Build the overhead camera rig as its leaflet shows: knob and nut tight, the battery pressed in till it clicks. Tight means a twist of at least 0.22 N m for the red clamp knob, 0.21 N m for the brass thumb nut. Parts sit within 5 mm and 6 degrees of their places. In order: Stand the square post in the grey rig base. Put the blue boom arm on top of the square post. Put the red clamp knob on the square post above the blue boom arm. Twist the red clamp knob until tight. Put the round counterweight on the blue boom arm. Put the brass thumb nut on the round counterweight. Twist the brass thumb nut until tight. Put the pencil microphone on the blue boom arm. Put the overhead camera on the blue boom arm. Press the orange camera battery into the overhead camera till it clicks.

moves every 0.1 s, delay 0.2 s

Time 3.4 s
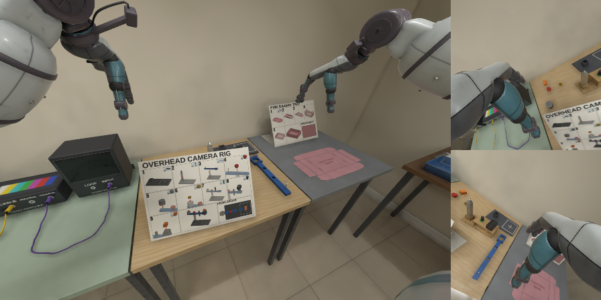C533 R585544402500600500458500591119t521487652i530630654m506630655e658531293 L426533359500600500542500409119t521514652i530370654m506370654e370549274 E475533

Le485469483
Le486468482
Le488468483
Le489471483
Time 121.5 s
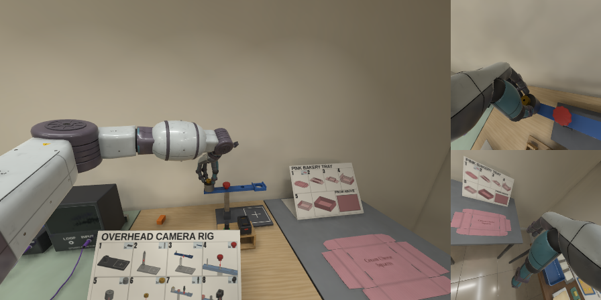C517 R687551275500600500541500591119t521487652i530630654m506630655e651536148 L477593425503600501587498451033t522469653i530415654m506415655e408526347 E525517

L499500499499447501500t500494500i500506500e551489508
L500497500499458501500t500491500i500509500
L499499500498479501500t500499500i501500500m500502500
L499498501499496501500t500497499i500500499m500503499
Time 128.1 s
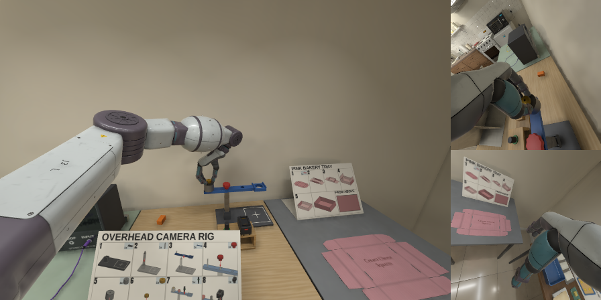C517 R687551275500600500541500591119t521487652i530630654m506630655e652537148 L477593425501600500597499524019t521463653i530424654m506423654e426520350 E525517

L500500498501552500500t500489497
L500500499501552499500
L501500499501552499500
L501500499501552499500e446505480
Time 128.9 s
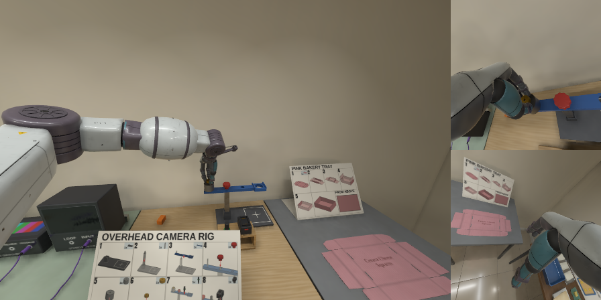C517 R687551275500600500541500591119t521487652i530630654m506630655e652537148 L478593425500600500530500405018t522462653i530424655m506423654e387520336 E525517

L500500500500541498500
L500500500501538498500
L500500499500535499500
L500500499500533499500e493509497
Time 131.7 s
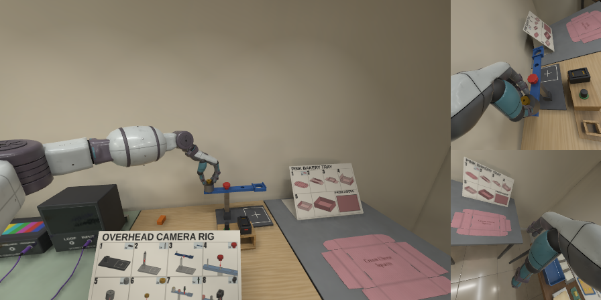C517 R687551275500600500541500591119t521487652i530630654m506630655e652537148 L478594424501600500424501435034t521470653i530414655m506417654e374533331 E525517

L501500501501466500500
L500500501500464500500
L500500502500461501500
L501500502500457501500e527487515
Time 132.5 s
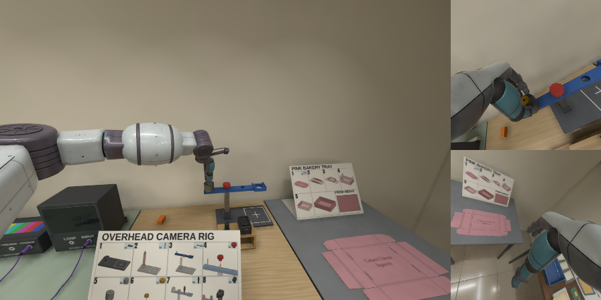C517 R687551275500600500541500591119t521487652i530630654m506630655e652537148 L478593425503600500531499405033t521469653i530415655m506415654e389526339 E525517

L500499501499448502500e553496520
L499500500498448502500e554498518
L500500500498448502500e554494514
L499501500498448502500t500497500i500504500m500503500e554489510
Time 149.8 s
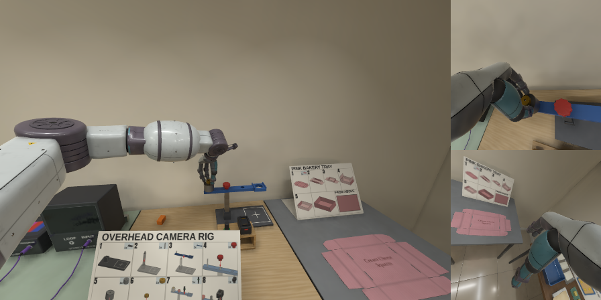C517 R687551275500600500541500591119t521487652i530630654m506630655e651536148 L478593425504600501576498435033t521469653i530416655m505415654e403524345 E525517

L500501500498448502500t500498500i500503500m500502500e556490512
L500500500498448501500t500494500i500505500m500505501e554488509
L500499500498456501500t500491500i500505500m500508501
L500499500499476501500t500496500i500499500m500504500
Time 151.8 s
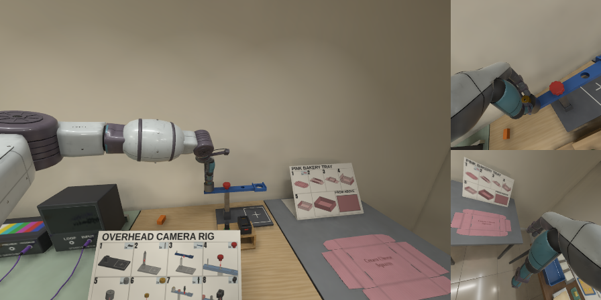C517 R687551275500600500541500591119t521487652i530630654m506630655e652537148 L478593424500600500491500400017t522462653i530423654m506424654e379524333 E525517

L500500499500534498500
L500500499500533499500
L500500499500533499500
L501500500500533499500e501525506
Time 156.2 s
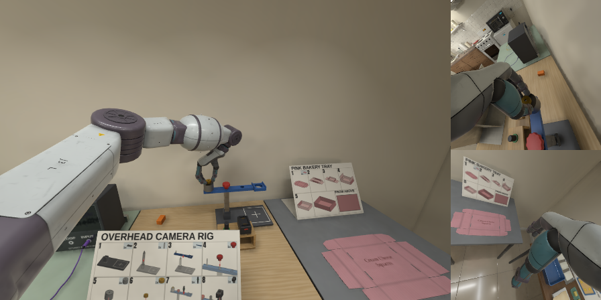C517 R687551275500600500541500591119t521487652i530630654m506630655e651536148 L477593425502600501593498536020t521463654i530422655m506423655e429521350 E525517

L500500500500525500500t501487498m500505500
L501500501500541500500i500509499m500505500e474485492
L500500500501548500500t501487497m500503499
L500500500501550500500t501487497i499510497
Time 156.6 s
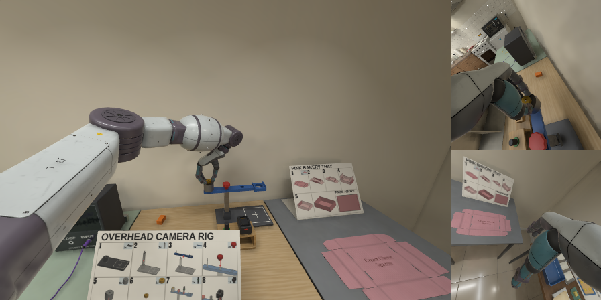C517 R687551275500600500541500591119t521487652i530630654m506630655e651537148 L477593425502600500598498519019t522463653i530422655m506423654e426520349 E525517

L500501500501550500500t501486496m500503498
L500501500501550499500t501485496i499511497m500503499
L501501499501550499500t501484496i500512497e448505482
L501501498501550499500t501483495i500512496m501504499
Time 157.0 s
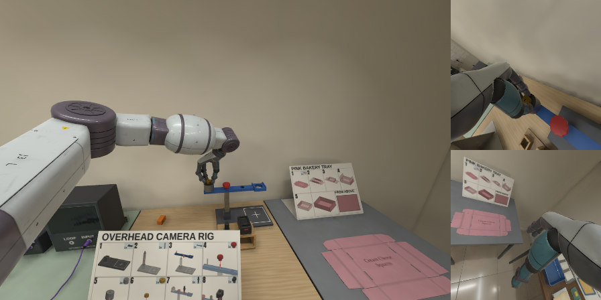C517 R687551275500600500541500591119t521487652i530630654m506630655e652537148 L478593425501600500581499441018t522462653i530423655m505424654e404516343 E525517

L500501498501550499500e449513479
L500501499501549498500t502482495i499514495m501505498e454514479
L500501499501546498500
L500500499501543498500t502480494i499515495m500506498e468516484
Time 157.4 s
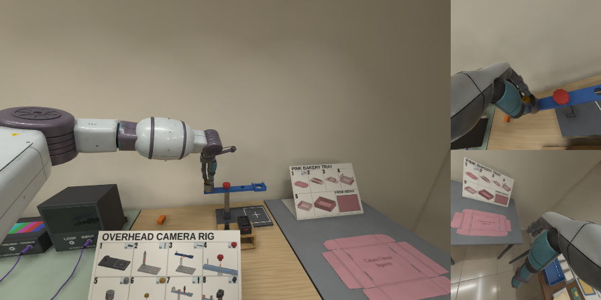C517 R687551275500600500541500591119t521487652i530630654m506630655e652537148 L478593425500600500520500402018t521462653i531423655m506424654e385520335 E525517

L500500500501540498500
L501501500500536499500t501479493i499515495
L500501500500534499500t501478493i499516495e491510496
L500500500500533498500
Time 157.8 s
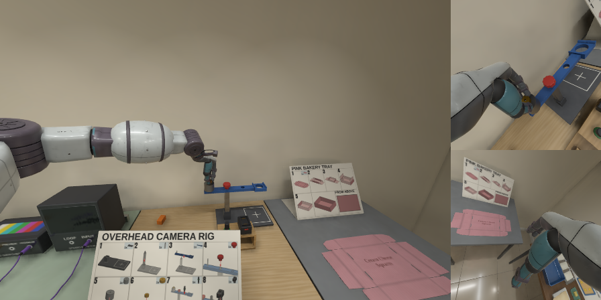C517 R687551275500600500541500591119t521487652i530630654m506630655e652537148 L478593424500600501460501409016t522461653i531424655m505425654e376526330 E525517

L500501499500532498500t500477492i499517494m501506497
L500501499500528499500
L500501500500523499500t500475491i499518493m501507497
L501501501500515499500
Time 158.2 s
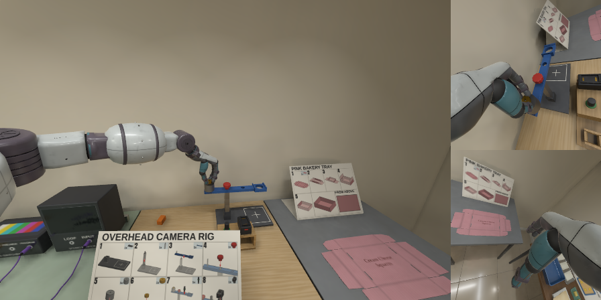C517 R687551275500600500541500591119t521487652i530630654m506630655e652537148 L478593424501600501422501437015t523460653i531424655m505425654e374531331 E525517

Lt499473490i498519493
L502500500500502500500
Lt499472490i498519493m501507497
Lt499471489i499520492m501508496
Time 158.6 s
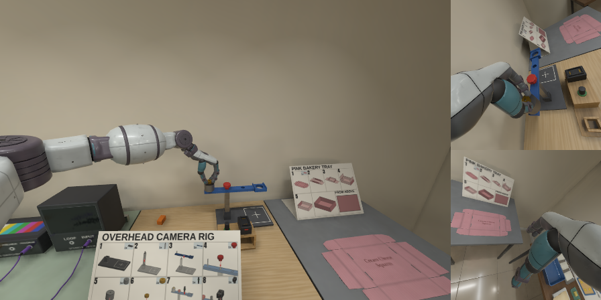C517 R687551275500600500541500591119t521487652i530630654m506630655e652537148 L478593424502600501413502452015t524460653i530424655m505425654e375533332 E525517

Lt499472490m501508497
Lt499486496i500510497m501504499
L500501500500501500500t501500500i500499500m500500501
L500501499500499500500t500501500m500499500
L500501500499495500500e499495498
L501500500499487500500t499500500i500499500m500498500
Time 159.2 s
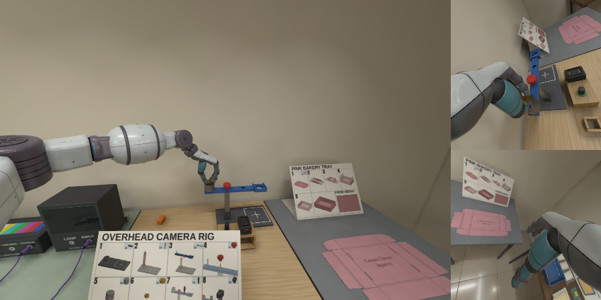C517 R687551275500600500541500591119t521487652i530630654m506630655e652537148 L478593424502600501412502452017t524462654i530423655m505425654e375533332 E525517

L501500501500476500500i500498500m500498500
L501500501500470500500t500504500i500493500m500494500
L501500500500468500500t500506499i500491500m501492500
L501500501500467500500t499506499i500494500e501501501
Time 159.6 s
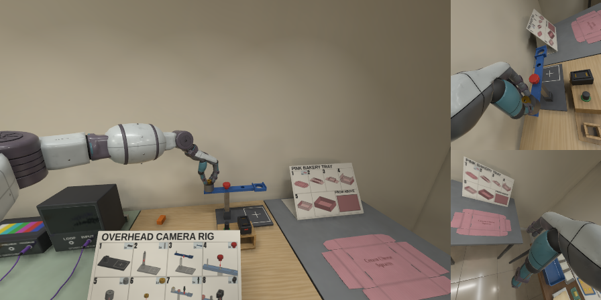C517 R687551275500600500541500591119t521487652i530630654m506630655e652537148 L478593424502600500427501431022t523464654i530422655m505422654e374529330 E525517

L500501501500466501500t499502500i500498500e503513505
L499502502500462501500t499500500i500501500e509512509
L500500502501458500500t499495500i500504500m500503500
L501500502500457501500t499492500i500507500m500506501
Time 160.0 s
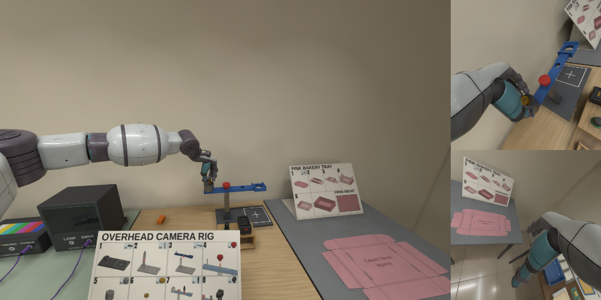C517 R687551275500600500541500591119t521487652i530630654m506630655e652537148 L478594424502600499469500405034t522470653i530414655m506415654e376532332 E525517

L501500501500466501500t499490500i500510500m500510500e527491515
L501499500500483502500t500498500i500503499m500501500
L499500500500497502500t501491497i500508497m500500499
L499499500500504501500t503477492i499516494m500504497
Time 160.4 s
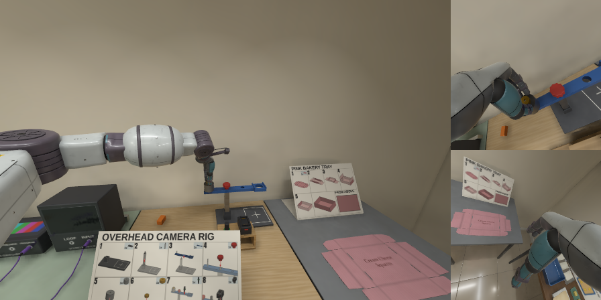C517 R687551275500600500541500591119t521487652i530630654m506630655e651537148 L478593425503600500521500402022t521463654i530419656m506422655e384529337 E525517

L499499500500514500500t504471489i499520493m500507496
L500499500501530500500m500508497
L499499499501540500500t501474490m501508497e473509484
L498499499501541499500t500472489i499521492m501510496e479502486
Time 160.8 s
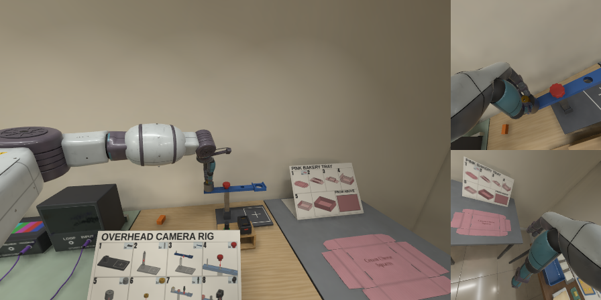C517 R687551275500600500541500591119t521487652i530630654m506630655e652537148 L479593424501600500507500400016t523459652i530423654m505422653e380531335 E525517

L498499499500539499500t497473489m501511496
L499499500500535499500t496472488i499521492
L499499500500532499500
L499499500500528499500t493473488e499506500
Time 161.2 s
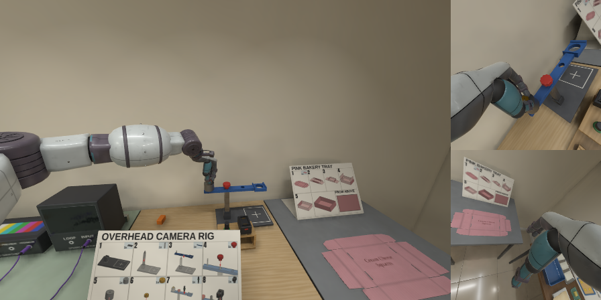C517 R687550275500600500541500591119t521487652i530630654m506630655e652537148 L478593424500600500457501410013t528457652i529424653m505423653e375532331 E525517

L499499500500523499500t491473489
L499499500500515499500
Lt488473489i501523492
hold
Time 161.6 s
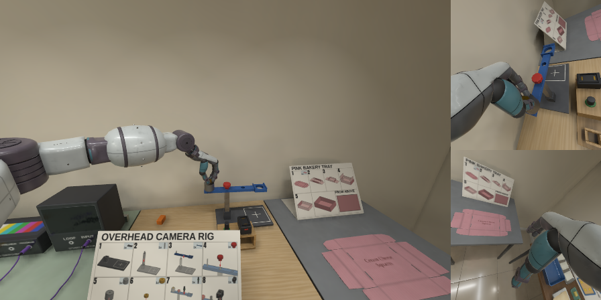C517 R687551275500600500541500591119t521487652i530630654m506630655e652537148 L478593424501600501423501436011t531456651i528424654m504424653e374536331 E525517

Lt486474488i500523491
Lt494477490i499518492m502509496
L500500500500502500500t495489496i499508497m501504498
Lt501500500i500499500m500501500
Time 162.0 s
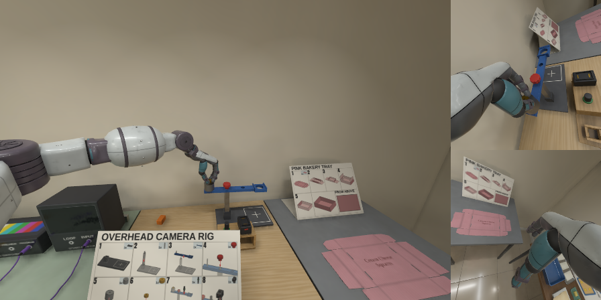C517 R687551275500600500541500591119t521487652i530630654m506630655e651537148 L478593424502600501422502437011t529456652i530425654m504423653e373536331 E525517

L500500500500499500500m500499500
L500500500500495500500t500501500i500499500
L500500500500486500500m500499500
L501500500499475500500t499501500i500498500m500498500
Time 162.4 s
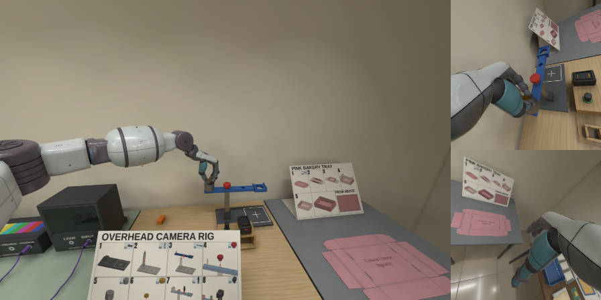C517 R687551275500600500541500591119t521487652i530630654m506630655e652537148 L478593424502600501423502436014t531458652i531423654m504422653e373536331 E525517

L501500501499468500500t498506500i500494500m500494500
L501500501500464501500t494510500i499492500m501493500e505502505
L501499501500462501500t493509501i499495501m501495501e509507508
L500500501500460500500t494505501m501499501
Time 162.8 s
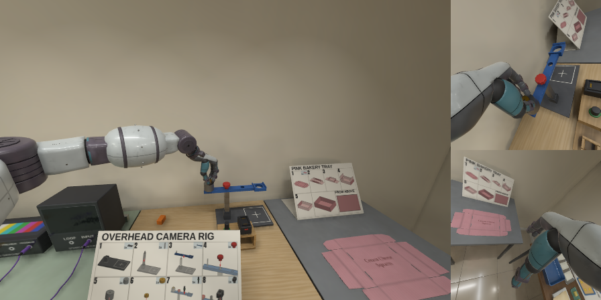C517 R687551275500600500541500591119t521487652i530630654m506630655e652537148 L478593424502600500447501415019t530460652i531421654m504420653e373534330 E525517

L500500501500459501500t496500501m501500501
L501498501500458501500t498494500i500504500m501504500
L501500501500461501500t499491500i500507500m501507500e532491518
L501501501500476502500t500489500i500510500m500510500
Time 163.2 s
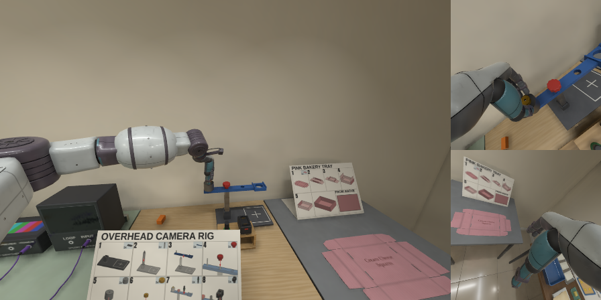C517 R687550275500600500541500591119t521487652i530630654m506630655e652536148 L478592424503600500510500401032t522468653i530416655m505415655e382534336 E525517

Lt500501500i500506500m500505500
L499501500500503502500t500499499i500502499m500500499
L500501499500510501500t501485496i500509497m500503498
L500501499500524500500t503470490i500517494m500507497
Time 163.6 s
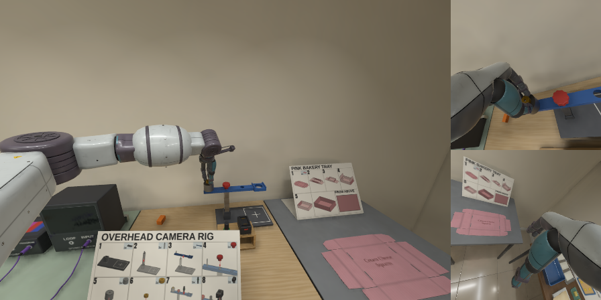C517 R687551275500600500541500591119t521487652i530630654m506630655e651537148 L478593425502600501539500408020t521463654i530423656m506422655e387533339 E525517

L500501499500539500500t504463485i499523491m501511496e470506484
L499500499500544500500m501512495
L499500499501544499500t500467486i499523491m501513495e475505485
L499500500501539499500t496468486i499525490
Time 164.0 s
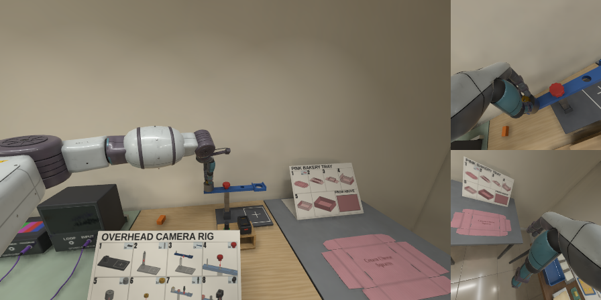C517 R687551275500600500541500591119t521487652i530630654m506630655e651537148 L478593425500600500497500400014t526458652i530424655m505423654e378535334 E525517

L500501499500534499500m502509497e487503492
L500500499500528499500t490469487i499526489m502507497
L500500499500523499500
L500499499499515499500t487469487
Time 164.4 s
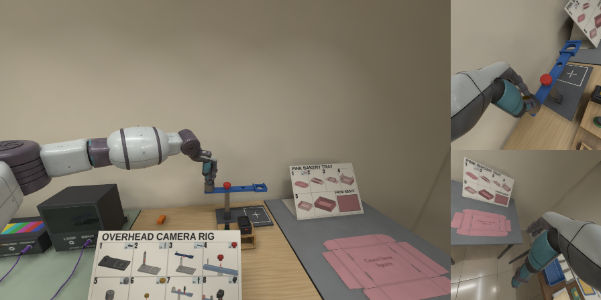C517 R687551275500600500541500591119t521487652i530630654m506630655e652537148 L478593424500600501446501416011t533457652i527424655m505427653e373536330 E525517

Lt488472487i500519492m501511494
hold
Lt488474488i500517493m502513494
Lt495477491i500515494m502512495
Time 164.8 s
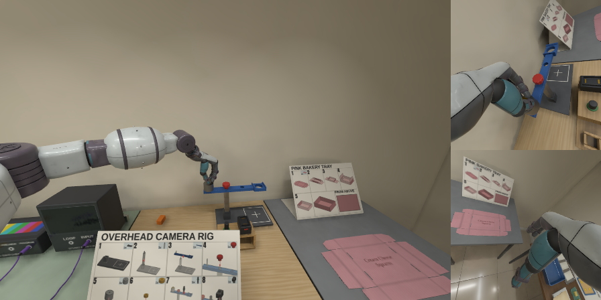C517 R687551275500600500541500591119t521487652i530630654m506630655e651537148 L478593424501600501433501426008t530454651i530429653m504424654e373538330 E525517

Lt494489497i500507498m501506498
Lt500501500i499499500m500501500
Lm500499500
Li499499500
Lt498501500m500499500
L499499500t498500500
L500493501t498504499i500497499m500497499
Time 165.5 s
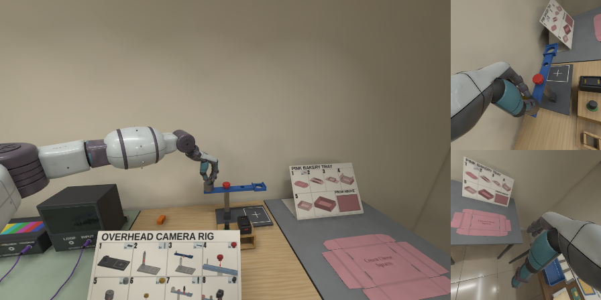C517 R687551275500600500541500591119t521487652i530630654m506630655e652537148 L478593424502600500433501426012t531456652i530426654m504421654e373538330 E525517

L501484501t495511500i500490500m501492499
L503477497500501500500t492517501i500485501m501489500
L506475490t493511502i500490502m501494501
L512480480500502500500i500496501m501499501e498492497
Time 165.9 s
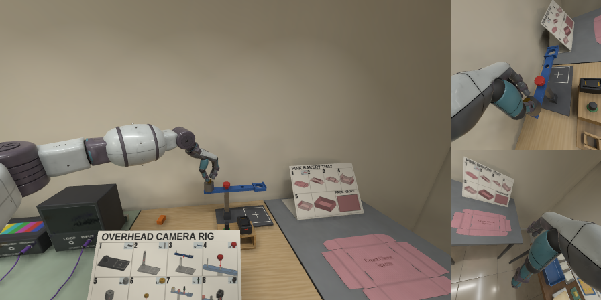C517 R687551275500600500541500591119t521487652i530630654m506630655e652537148 L478589424502600500433501426025t527463652i530420653m505416654e373537330 E525517

L517491470500503501500e496494496
L521507464500504501500e497497497
L523520463500505500500
L521530465499505500500
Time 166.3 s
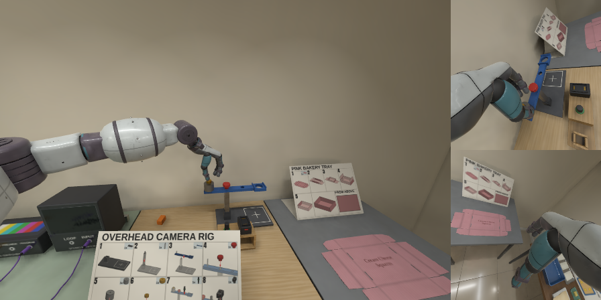C517 R687551275500600500541500591119t521487652i530630654m506630655e652537148 L484583414501600501430501429039t522471653i530413655m506413655e372534330 E525517

L517537467499505500500
L514542471500505500500
L512545475500504500500e500510501
L510542481499504500500e503507503
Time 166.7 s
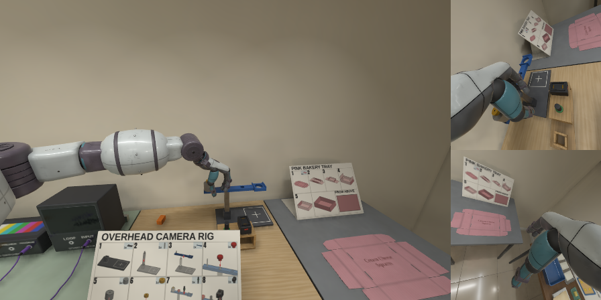C517 R687551275500600500541500591119t521487652i530630654m506630655e652537148 L493598398500600501424501435038t522471653i530413655m506413655e371539329 E525517

L508536487499503500500
L505529491499502500500
L503518495
L501511498500501500500
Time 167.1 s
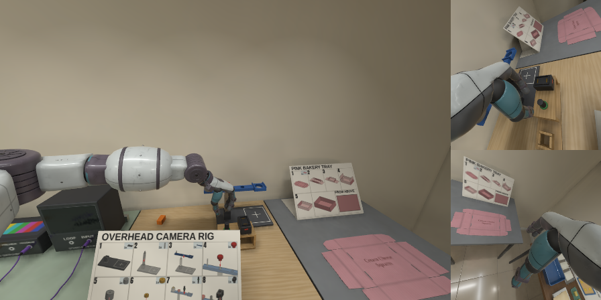C517 R687551275500600500541500591119t521487652i530630654m506630655e651537148 L497614391500600500421500438038t522471653i530413655m506413655e372542330 E525517

hold
L501501500
hold
hold
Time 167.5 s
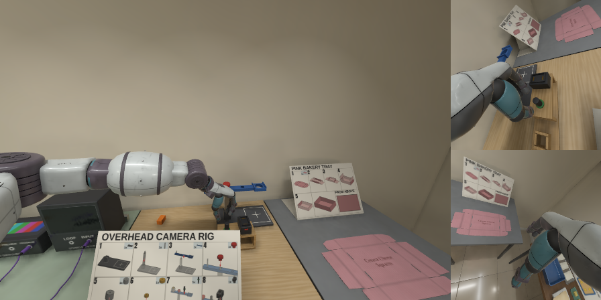C517 R687551275500600500541500591119t521487652i530630654m506630655e652537148 L497617391500600500421500439038t522471653i530413655m506413655e372543331 E525517

hold
L505507497
L509515493
L509521492
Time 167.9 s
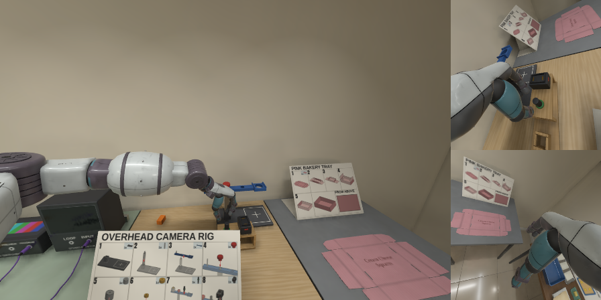C517 R687551275500600500541500591119t521487652i530630654m506630655e652537148 L498618390500600500421500439038t522471653i530413655m506413655e373544331 E525517

L507522494501500499500t499497500i500502500m500502500
L503520496t499493500i500506500m500505500e503505502
L500516498m500505500
L500508500t500494500i500506500m500506500
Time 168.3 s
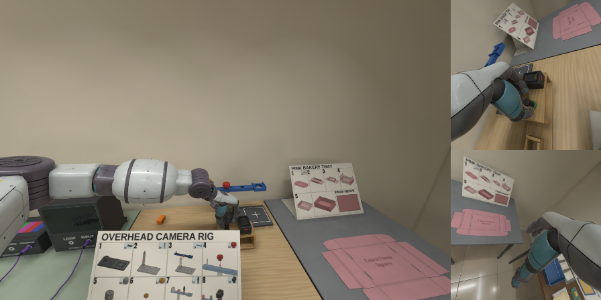C517 R687551275500600500541500591119t521487652i530630654m506630655e651537148 L501627388500600500421500439033t521469653i530415655m506415655e375547333 E525517

L500503500t500496500i500506500m500506500
Lt500496500i500506500m500506500
Lt500495500i500506500m500506500
Lt500495500i500506500m500506500
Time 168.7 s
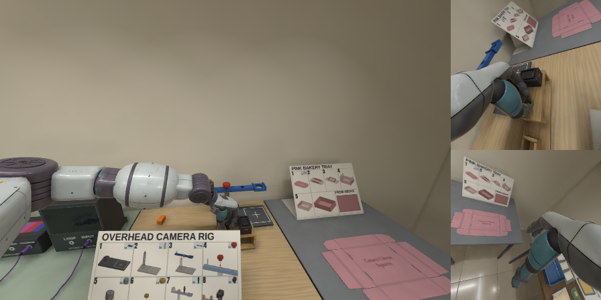C517 R687551275500600500541500591119t521487652i530630654m506630655e652537148 L501630388501600501421501439020t521462654i530423655m506422655e375547333 E525517

Lt500495500i500506500m500506500
Lt501494498i500504499m500502499
Lt501487495i500507496m500503497
Lt502481493i500510495m500505496
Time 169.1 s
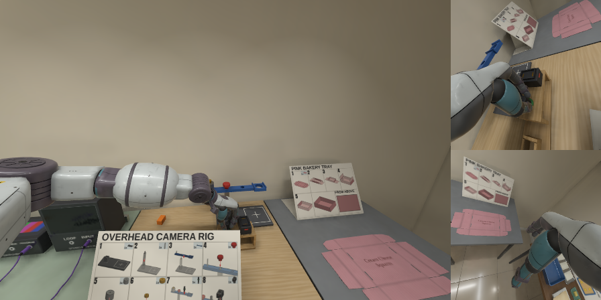C517 R687551275500600500541500591119t521487652i530630654m506630655e652537148 L501629388501600501421501439013t521460654i530428655m506426656e375547333 E525517

Lt501485495i499508497
L501498500t501490497i499505498m501505498
L501490500
L501480500t500490497
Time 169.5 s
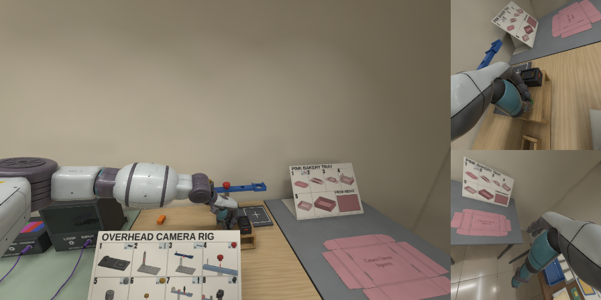C517 R687551275500600500541500591119t521487652i530630654m506630655e652537148 L501629388501600501421501439010t522457652i530429654m505426654e375547333 E525517

L500471500
L500467500i500506498
L500465500t501487496i500507498m500506497e499486498
L500464501t501485495i500508497m500507497e499485498
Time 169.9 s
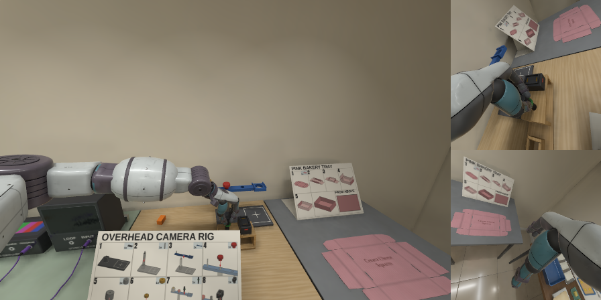C517 R687551275500600500541500591119t521487652i530630654m506630655e652537148 L501618388501600501421501439010t522457652i530429654m506425654e374544332 E525517

L503460507i499509497e503486501
L507457515e509486505
L513455525m501507497e517484510
L517456533e524483514
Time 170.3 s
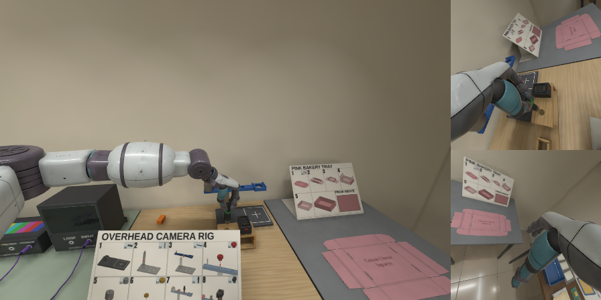C517 R687550275500600500541500591119t521487652i530630654m506630655e652536148 L502601391501600501421501439009t522457652i530429654m505426654e375537332 E525517

L520463537499500500500e530485516
L521466539499500499500e532485516
L521470540500500499500
L522472541
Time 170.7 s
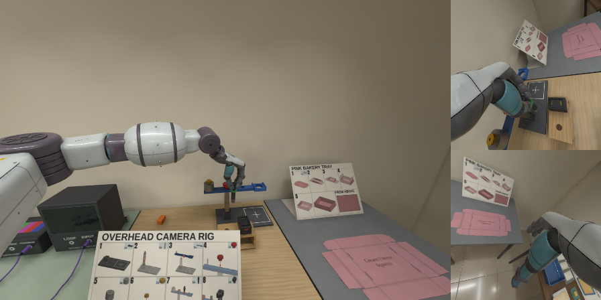C517 R687551275500600500541500591119t521487652i530630654m506630655e652536148 L510585406501600499421500439009t522457652i530429654m505425654e387531339 E525517

L521478541501500499500
L519486539e536495514
L514499530e527498510
L509509520
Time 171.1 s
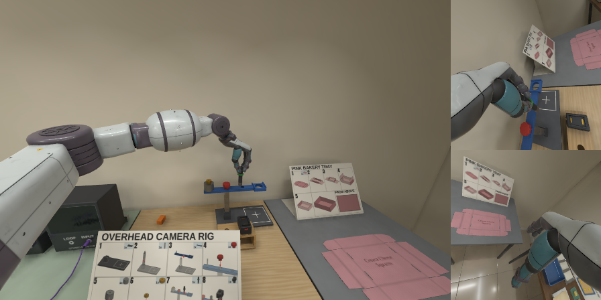C517 R687551275500600500541500591119t521487652i530630654m506630655e652537148 L519575423502600499421501439009t522457652i530429654m505425654e403529346 E525517

L503516510
L500512504
L499508500
L499504499
